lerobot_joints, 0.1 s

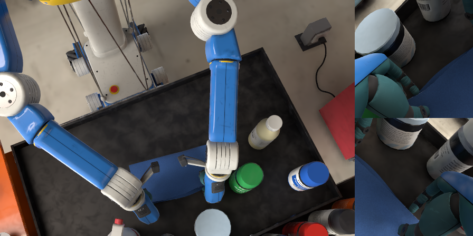R joints 68 24 -64 45 68 -63 34, 706 -80 932, -34 10 -93, 94 4 -34, 13, tips 15 27 125, 15 67 125, 6 43 74. L joints 73 19 -70 31 80 -59 19, 723 80 933, -35 -5 -94, -93 15 34, 13, tips 15 -27 124, 15 -67 126, 6 -44 74. Torso joints 723. Base. Camera 800 -41 2013, -25 11 -96, 39 92 1
{"right_j1.pos": 67.7, "right_j2.pos": 23.7, "right_j3.pos": -63.9, "right_j4.pos": 45.4, "right_j5.pos": 68.1, "right_j6.pos": -62.8, "right_j7.pos": 34.5, "right_grip.pos": 14, "right_thumb_x.pos": 15.0, "right_thumb_y.pos": 27.1, "right_thumb_z.pos": 124.6, "right_index_x.pos": 14.9, "right_index_y.pos": 66.9, "right_index_z.pos": 125.2, "right_middle_x.pos": 6.4, "right_middle_y.pos": 43.4, "right_middle_z.pos": 74.0, "left_j1.pos": 72.6, "left_j2.pos": 18.7, "left_j3.pos": -70.2, "left_j4.pos": 31.1, "left_j5.pos": 80.4, "left_j6.pos": -58.8, "left_j7.pos": 19.0, "left_grip.pos": 14, "left_thumb_x.pos": 15.3, "left_thumb_y.pos": -27.2, "left_thumb_z.pos": 124.1, "left_index_x.pos": 15.1, "left_index_y.pos": -66.7, "left_index_z.pos": 125.5, "left_middle_x.pos": 6.4, "left_middle_y.pos": -43.5, "left_middle_z.pos": 74.0, "t1.pos": 723.3, "forward.pos": 0.0, "left.pos": 0.0, "turn_left.pos": 0.0}

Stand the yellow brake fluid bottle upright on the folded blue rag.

{"right_j1.pos": 67.6, "right_j2.pos": 23.9, "right_j3.pos": -63.9, "right_j4.pos": 45.7, "right_j5.pos": 68.0, "right_j6.pos": -62.8, "right_j7.pos": 34.6, "right_grip.pos": 14, "right_thumb_x.pos": 15.0, "right_thumb_y.pos": 27.2, "right_thumb_z.pos": 124.6, "right_index_x.pos": 14.7, "right_index_y.pos": 66.4, "right_index_z.pos": 125.2, "right_middle_x.pos": 6.3, "right_middle_y.pos": 43.4, "right_middle_z.pos": 74.0, "left_j1.pos": 72.4, "left_j2.pos": 19.6, "left_j3.pos": -70.4, "left_j4.pos": 33.0, "left_j5.pos": 80.0, "left_j6.pos": -58.9, "left_j7.pos": 20.0, "left_grip.pos": 13, "left_thumb_x.pos": 15.0, "left_thumb_y.pos": -26.5, "left_thumb_z.pos": 124.0, "left_index_x.pos": 14.8, "left_index_y.pos": -66.1, "left_index_z.pos": 125.3, "left_middle_x.pos": 6.3, "left_middle_y.pos": -43.7, "left_middle_z.pos": 74.2, "t1.pos": 723.3, "forward.pos": 0.0, "left.pos": 0.0, "turn_left.pos": 0.0}
